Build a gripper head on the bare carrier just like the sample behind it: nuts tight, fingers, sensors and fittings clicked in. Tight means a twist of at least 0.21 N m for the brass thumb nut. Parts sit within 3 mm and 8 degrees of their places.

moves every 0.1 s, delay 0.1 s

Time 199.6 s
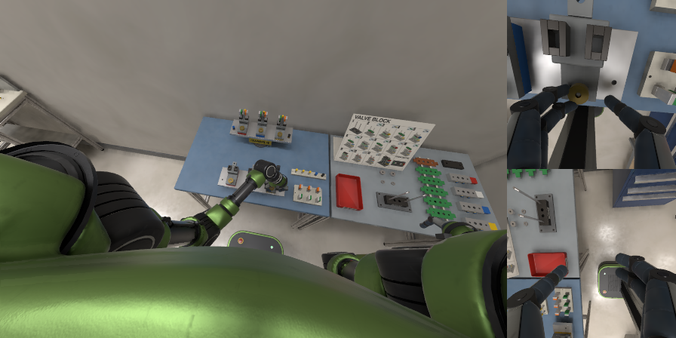C564 R651659263517598505488507401069t500456646i512542647m488542647e570657240 L530720331500600500598500482044t500527645i512464648m488470647e456657268

L486499515i500513498m500509499
L481499486i500503499m500513498
L483499462i500498500
L497499460i500496501m500502500
L512499476m500499501
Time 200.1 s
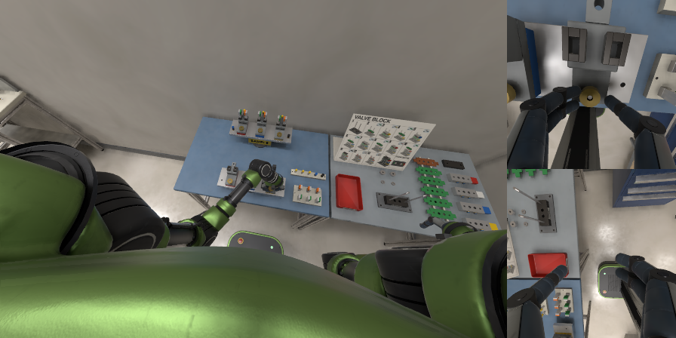C564 R650660262517598505488507401069t500456646i512542647m488542647e569657239 L525720328501600500598499482035t500527645i512475646m488476646e453657265

L516500501
L512501520m500499500
L509500532m500499500
L507499535i500510498
L497498528i500514498
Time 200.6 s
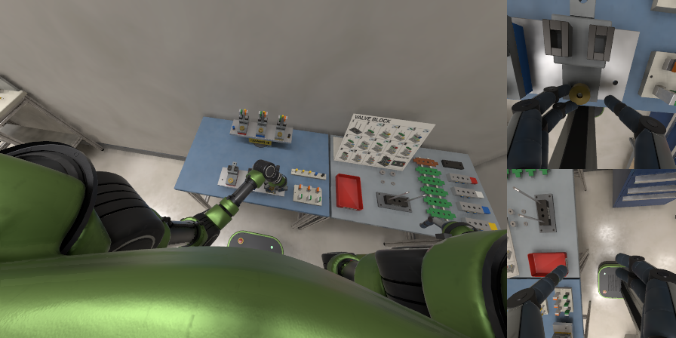C564 R651659263517598505488507401069t500456646i512542647m488542647e570657240 L530721331500600499598500482042t500527645i512465648m488471647e456657268

L487497517i500512498m500507499
L481498486i500503500m500511498
L484498459i500498500m500506499
L498498458m500501500
L513498474m500499500
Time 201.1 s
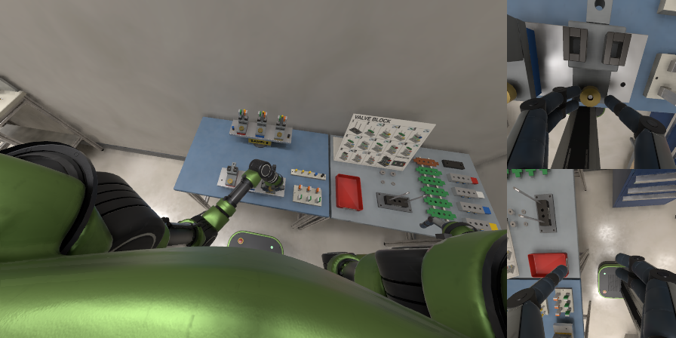C564 R650660262517598505488507401069t500456646i512542647m488542647e569657239 L525720328501600500598499482035t500527645i512475646m488475646e453657265

L516499501
L511500521
L506500532
L504499535i500509499
L495500526i500513499
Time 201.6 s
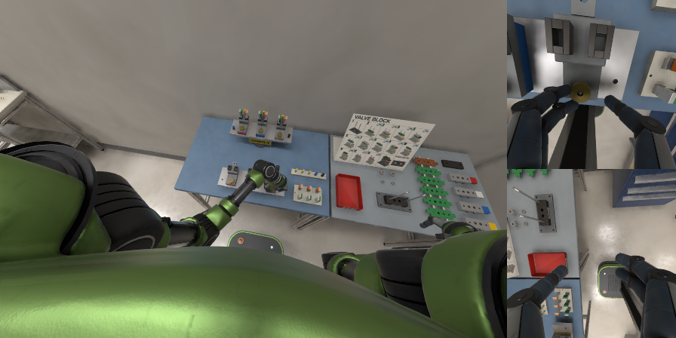C564 R651659263517598505488507401069t500456646i512542647m488542647e570657240 L529720331500600500598500482042t500527645i512465647m488472647e456657268

L488499516501499499500i500511498
L485501498500488500500i500502500m500508499
L489501484500476500500i500499500
L493500483501467500500i500497501m500501500
L497499490501466499500
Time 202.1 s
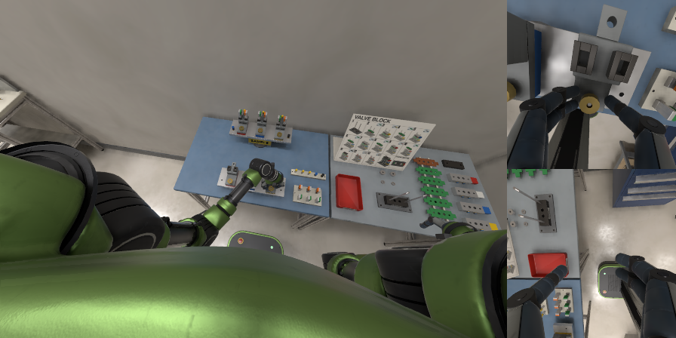C564 R650659262517598505488507401069t500456646i512542647m488542647e569657239 L525720332500600500600500499036t500527645i512475646m488474647e454657266

L499499497501475499500
hold
hold
hold
L499499499
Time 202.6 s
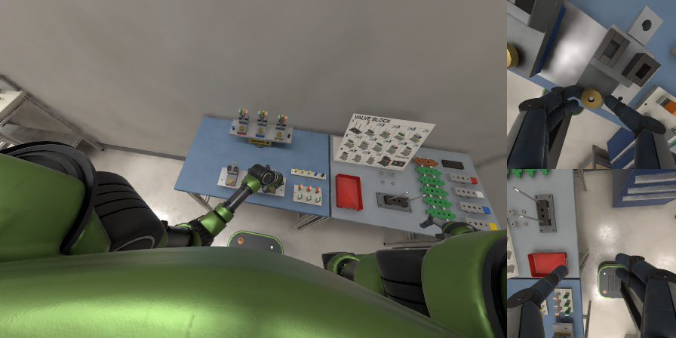C564 R651659263517598505488507401069t500456646i512542647m488542647e570657240 L525720331501600501596499526036t500527645i512474647m488474647e451658262

hold
Lt500492500i500509500m500508500
L498499499t500488500i500513500m500512500
L498499500t500488500i500513500m500512500
Lt500498499i500501499m500500499
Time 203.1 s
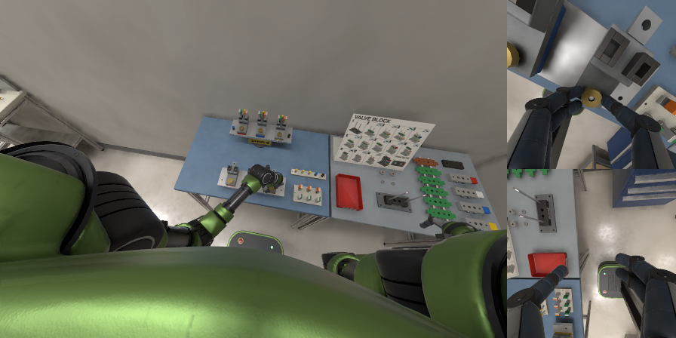C564 R651659263517598505488507401069t500456646i512542647m488542647e570657240 L525720331501600501596499526023t500521646i512481647m488482647e451658262

Lt500490495i500506496m500504497
Lt500481490i500513493m500511494
Lt500476489i500517493m500516494
Lt500478490
L497498499500500500500t500478490
Li500516494
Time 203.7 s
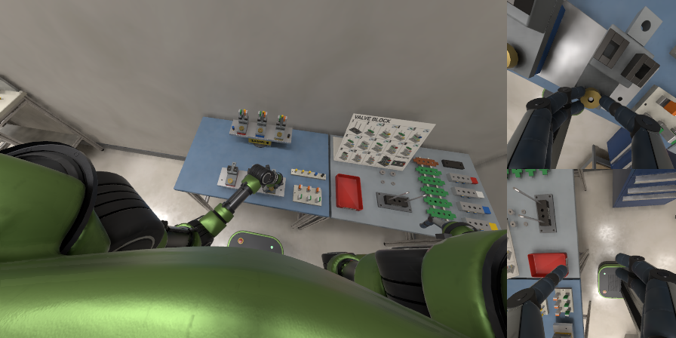C564 R650659262517598505488507401069t500456646i512542647m488542647e569657240 L525720331501600501596499526019t500520644i512483646m488483645e450658261

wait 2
L498499499500504500500
L498499500500512500500
L498499500500519500500
L498499500500522500500
L498499500500524500500
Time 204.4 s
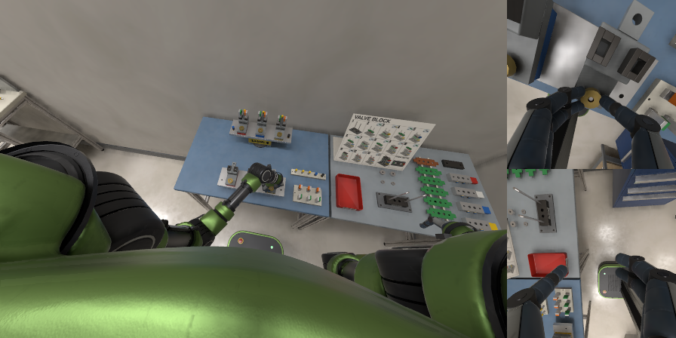C564 R650659262517598505488507401069t500456646i512542647m488542647e569657240 L525720332501600501599499513020t500520644i512483646m488483645e451658263

L498499500500524500500
L498499502500524499500i500518493
L499499502500524499500
L499499503501524499500m500510496
L500499503501524500500
